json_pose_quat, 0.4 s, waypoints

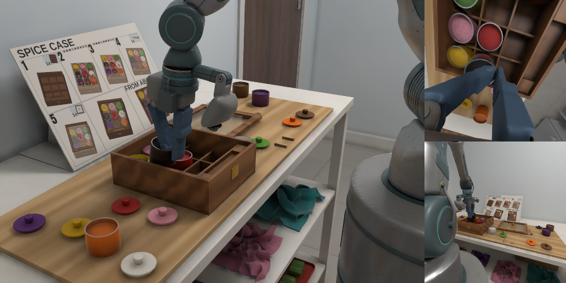R 416 295 903, 10 2 -99, -97 -23 -10, 4. Base. Camera -175 806 1270, 63 -66 -41, -72 -69 0
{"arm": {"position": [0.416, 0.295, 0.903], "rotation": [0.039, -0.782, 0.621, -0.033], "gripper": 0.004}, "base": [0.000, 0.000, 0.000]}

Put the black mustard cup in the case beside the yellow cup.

{"arm": {"position": [0.419, 0.302, 0.892], "rotation": [0.019, -0.783, 0.622, -0.013], "gripper": 0.000}}
